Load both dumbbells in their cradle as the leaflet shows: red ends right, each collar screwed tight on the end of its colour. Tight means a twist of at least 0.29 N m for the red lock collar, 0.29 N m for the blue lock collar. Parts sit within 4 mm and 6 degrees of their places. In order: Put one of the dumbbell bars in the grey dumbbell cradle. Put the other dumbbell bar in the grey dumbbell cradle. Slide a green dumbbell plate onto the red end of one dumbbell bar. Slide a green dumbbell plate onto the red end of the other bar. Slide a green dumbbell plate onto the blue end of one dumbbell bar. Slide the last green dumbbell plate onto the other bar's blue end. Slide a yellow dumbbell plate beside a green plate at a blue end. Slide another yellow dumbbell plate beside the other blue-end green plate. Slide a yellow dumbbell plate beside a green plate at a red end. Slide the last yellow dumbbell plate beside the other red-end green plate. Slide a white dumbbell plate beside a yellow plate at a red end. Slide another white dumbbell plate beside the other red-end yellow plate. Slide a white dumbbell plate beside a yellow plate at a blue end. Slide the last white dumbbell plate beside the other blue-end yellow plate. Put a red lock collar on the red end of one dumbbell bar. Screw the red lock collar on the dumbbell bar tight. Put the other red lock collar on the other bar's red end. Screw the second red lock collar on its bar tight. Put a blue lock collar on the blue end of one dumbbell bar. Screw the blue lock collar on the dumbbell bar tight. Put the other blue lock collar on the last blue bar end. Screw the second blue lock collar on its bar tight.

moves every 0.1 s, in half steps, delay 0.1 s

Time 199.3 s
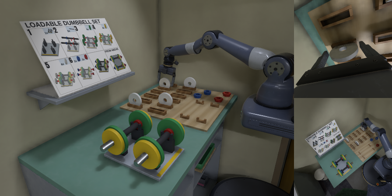C522 R532616607486599508582516444102e588535543

R491514507
R491510507
hold
R493504507
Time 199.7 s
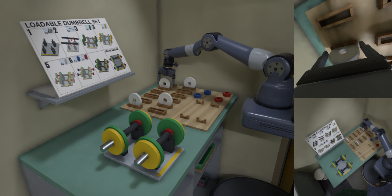C522 R532618607486599508582516444102e588538543

hold
R493504505500500498460
R491504505500500498460
R491504505500500500460
R491502507500500500460
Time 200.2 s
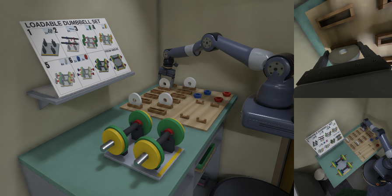C522 R532619607487599509582516444089e588538543

R491502507500500500490
R493502507500500500490
R493502507500500500490
hold
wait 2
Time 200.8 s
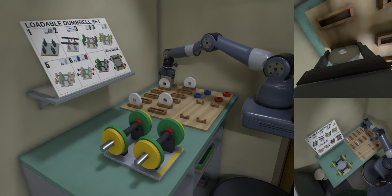C522 R532619607487599508582516444089e588538543

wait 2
R493498507
R493494507
R491488505
R491482505
R491480505
R496474499
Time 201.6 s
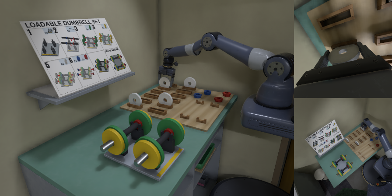C522 R532617607487599509582516444089e588537543

R497470493
R500470486
R503472478
R507472469
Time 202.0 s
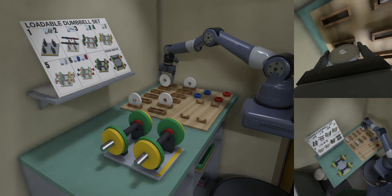C522 R533611605487599509582516444089e589530541

R510470459
R511470451
R514470447
R513472441
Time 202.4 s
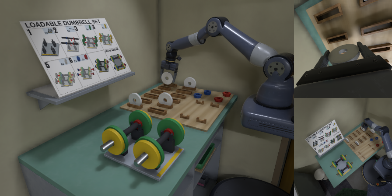C522 R536605596487599509582516444089e591516535

R511474439
R505476436498500498500
R502478434
R498482431497500495500
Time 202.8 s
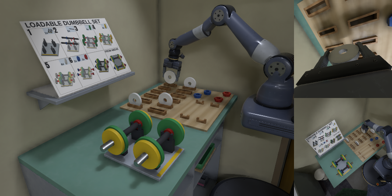C522 R539599582487599509582515444089e594503527

R496484431
R490486430497500495500
R487486425497500495500
R485488423495500495500
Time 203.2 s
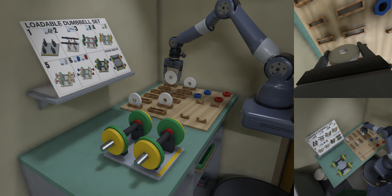C522 R539596567490599507582512444089e595495519

R487490421495500495500
R486490421497500495500
R486490421497500495500
R485492423495502493500
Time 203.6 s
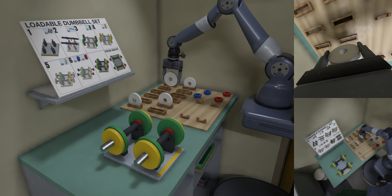C522 R537593550493600504582508444089e594490510

R485492425
R483494427497500495500
R481496424497500495500
R478500428496500497500
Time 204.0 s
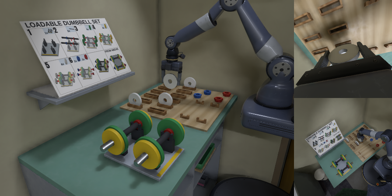C522 R535592535496600502582504443089e593488502

R478504428496500497500
R476508432
R472512433498500498500
R469518435
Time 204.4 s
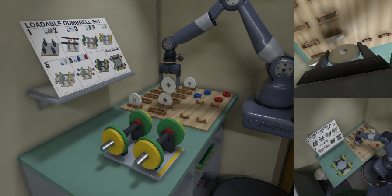C522 R530593517499600500582501443089e591487495

R469522437
R469524439
R467524438
R465524438
